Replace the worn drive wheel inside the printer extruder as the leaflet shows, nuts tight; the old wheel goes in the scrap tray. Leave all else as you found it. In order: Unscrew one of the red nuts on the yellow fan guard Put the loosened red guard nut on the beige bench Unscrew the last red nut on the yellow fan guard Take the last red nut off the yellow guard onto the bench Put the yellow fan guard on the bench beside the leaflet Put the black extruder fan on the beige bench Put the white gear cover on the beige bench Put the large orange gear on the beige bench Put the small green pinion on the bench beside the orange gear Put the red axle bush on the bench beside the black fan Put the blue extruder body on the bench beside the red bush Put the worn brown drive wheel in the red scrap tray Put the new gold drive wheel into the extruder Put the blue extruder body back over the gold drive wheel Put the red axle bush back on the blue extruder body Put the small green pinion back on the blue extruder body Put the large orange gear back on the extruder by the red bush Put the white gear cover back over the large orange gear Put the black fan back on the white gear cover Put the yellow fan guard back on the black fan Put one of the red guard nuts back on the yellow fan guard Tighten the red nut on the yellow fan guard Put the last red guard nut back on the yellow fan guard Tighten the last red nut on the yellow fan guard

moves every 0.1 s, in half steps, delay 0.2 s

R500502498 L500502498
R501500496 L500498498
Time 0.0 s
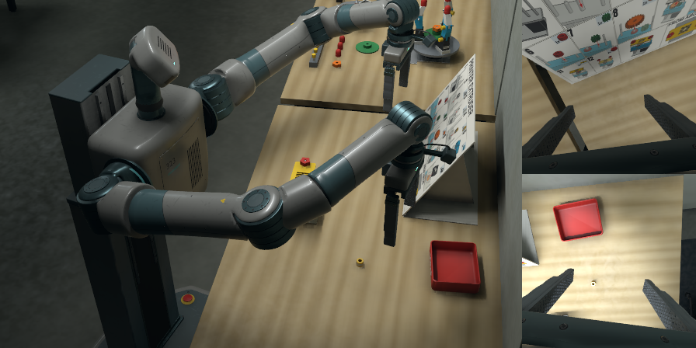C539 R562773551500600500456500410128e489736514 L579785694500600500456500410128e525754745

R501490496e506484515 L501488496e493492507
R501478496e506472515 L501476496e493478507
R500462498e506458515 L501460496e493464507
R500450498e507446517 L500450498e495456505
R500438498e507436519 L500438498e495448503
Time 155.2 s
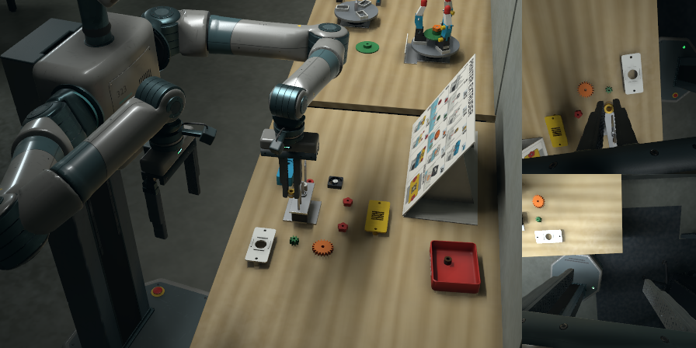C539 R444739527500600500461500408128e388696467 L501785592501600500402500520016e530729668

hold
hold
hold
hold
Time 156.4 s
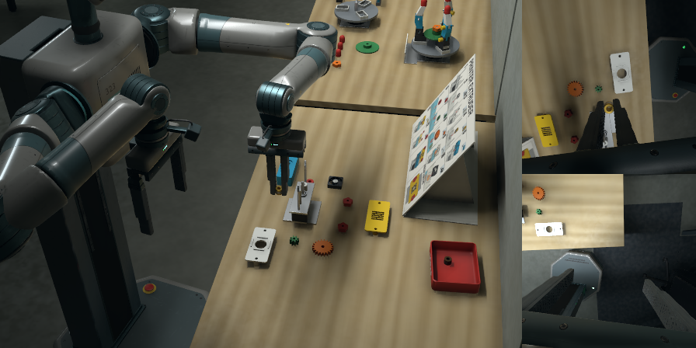C539 R439739529500600500461500408128e380696471 L495785594500600500402500520016e522729672

L502502498
L505500505
L510498519
L522496540
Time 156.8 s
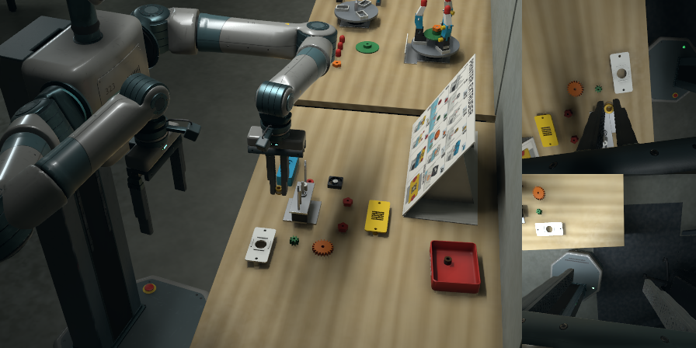C539 R438739529500600500461500408128e380696471 L495785594500600500402500520016e522729672

L534492560
L544488581
L549488594
L553494599
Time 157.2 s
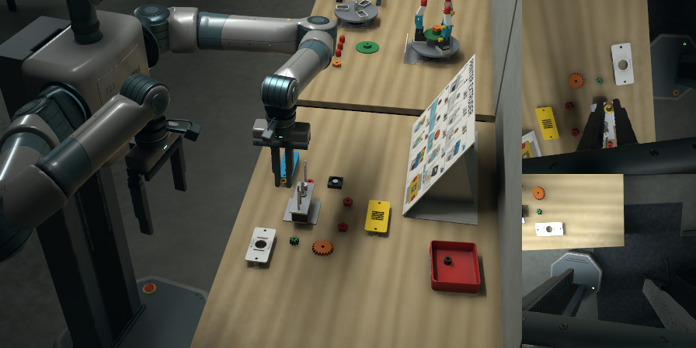C539 R439739529500600500461500408128e380696471 L499784602500600500402501520016e523728678

L551506597
L541530576
L528556551
L515576526
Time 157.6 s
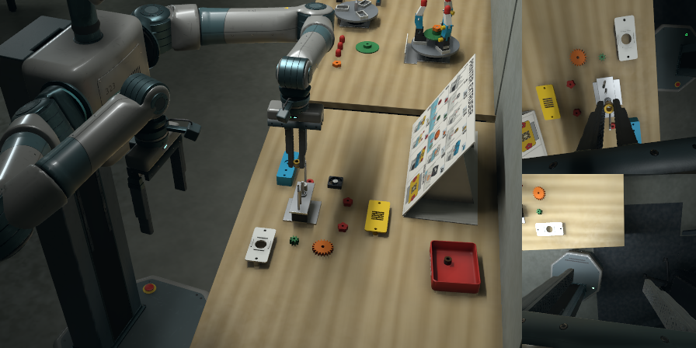C539 R439739529500600500461500408128e380696471 L508783619500600500402500520016e522728697

L508580510
L504568501
L502548498
L501526496500502500500
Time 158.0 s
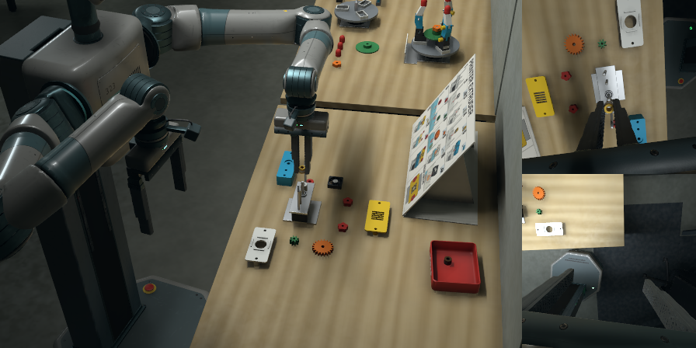C539 R439739529500600500461500408128e380697471 L510795624500600500402500520016e521734705

hold
hold
hold
hold
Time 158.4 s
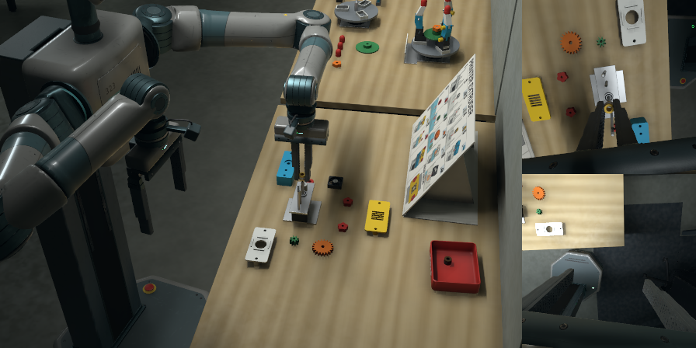C539 R438739529500600500461500408128e380696471 L510799624500600500402500521016e520737706

hold
L503504497
L505504497
hold
L503502497
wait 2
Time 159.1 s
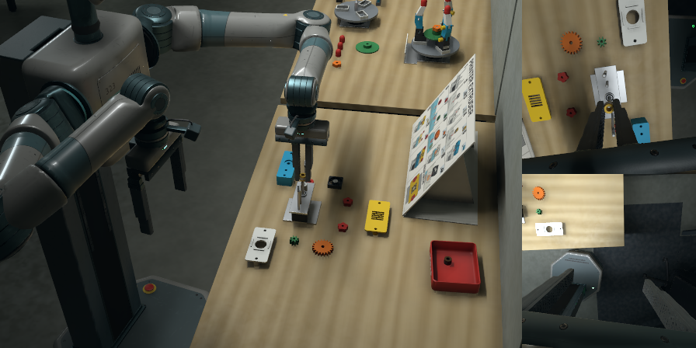C539 R439739529500600500461500408128e380696471 L511799624500600500402500521016e520737705

L500502498
L498504498
L498510498
L498514498
L500516498
L500518498
L500520498
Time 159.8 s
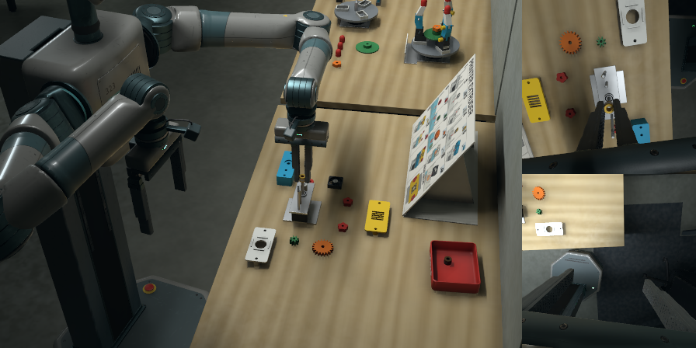C539 R438739529500600500461500408128e380696471 L510800624500600500402500521016e520738705

L500524498
L503528497e496506518
L503532497
L503534497
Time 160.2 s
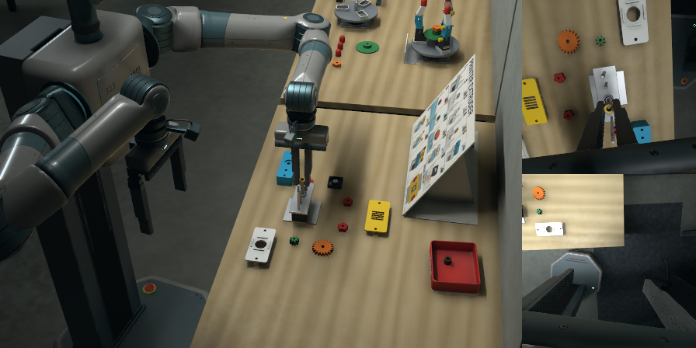C539 R438739529500600500461500408128e380696471 L510804624500600501402500521016e520740706

L500536498
L500530498
L501522496
L501512496
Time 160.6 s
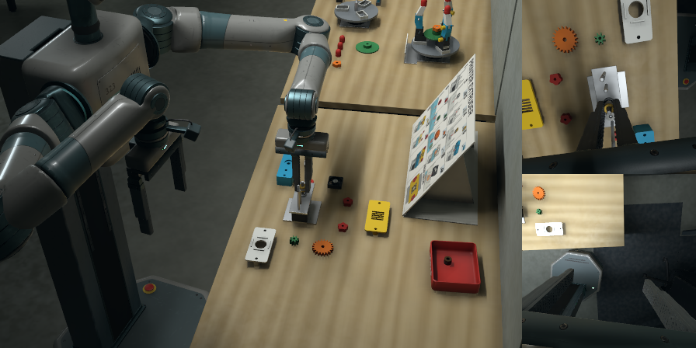C539 R438739529500600500461500408128e380697471 L510808624500600501402500521016e519742706

hold
hold
L500504498500500500526
hold
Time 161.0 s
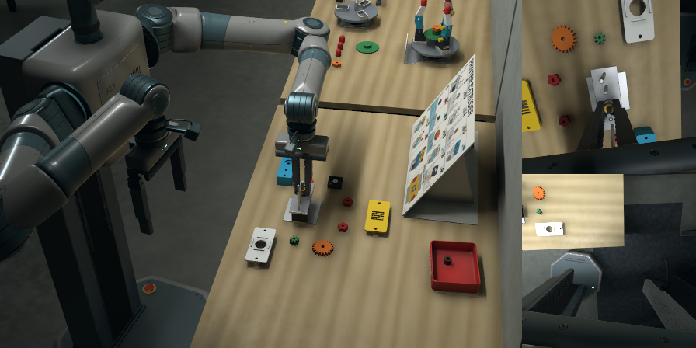C539 R438739529500600500461500408128e380697471 L510811624500600500402500521016e519743706

hold
hold
L503500497
L503490497
L503474497
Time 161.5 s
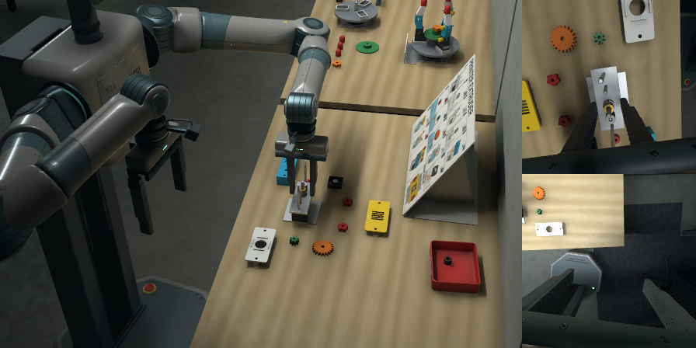C539 R439739529500600500461500408128e380697471 L510811624500600500402500521042e519743706

L500446498
L500420498
L499396504
L497390514500500500520
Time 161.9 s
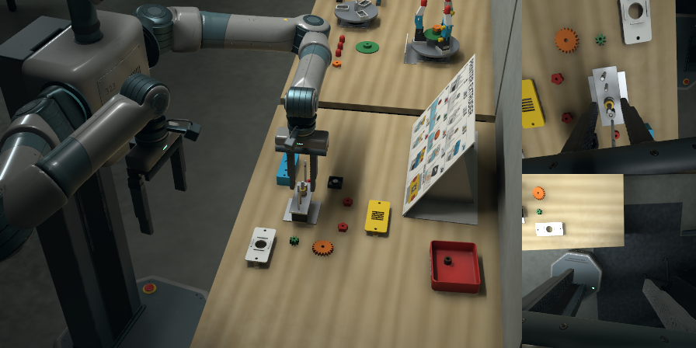C539 R439739529500600500461500408128e380697471 L511807624500600500402500521042e519741706

L490414549
L482450584
L474482613
L472496623
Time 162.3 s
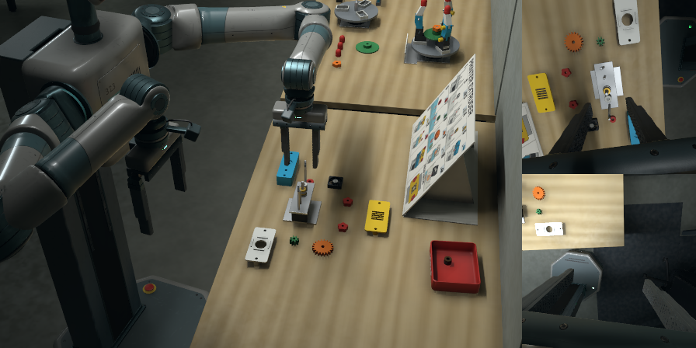C539 R438739529500600500461500408128e380697471 L509788629501600500402501521062e520732708

L471510625e439492640
L473522619e432496637
L476542601e431506622
L481562582e436520601
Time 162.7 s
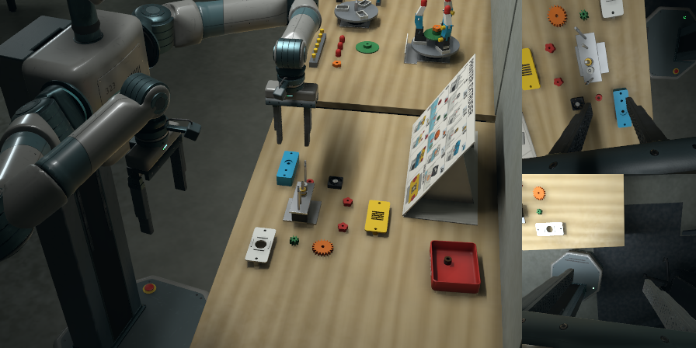C539 R439739529500600500461500408128e380696471 L505788650501600499402501521062e514730729

L486578554e450524573
L493590533e461534549
L497594514e473536529
L500592502
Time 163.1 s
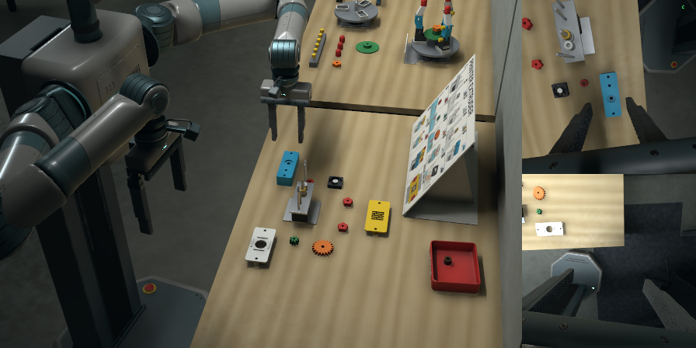C539 R438739529500600500461500408128e380696471 L502798663500600500402500521062e504732745

L500576500
L500556498
hold
L501514496
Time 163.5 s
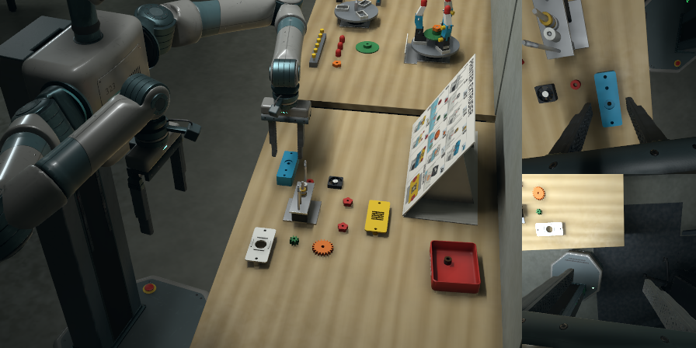C539 R439739529500600500461500408128e380697471 L501812665500600500402500521062e502739747

hold
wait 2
L502508498
L502514498
L502526498
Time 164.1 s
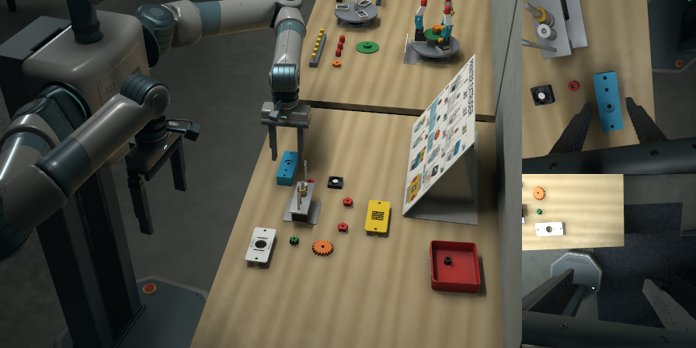C539 R438739529500600500461500408128e380697471 L501815665500600500402500521062e502740747

L501534496
L500542498
L500542498
L502536498
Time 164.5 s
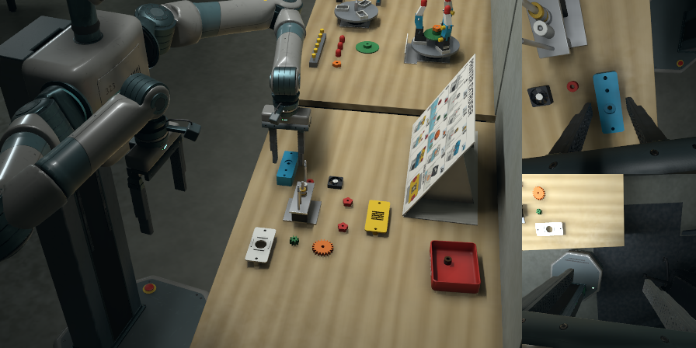C539 R438739529500600500461500408128e380697471 L501818665500600500402500521062e501742747

L502526498
L503514497
hold
hold
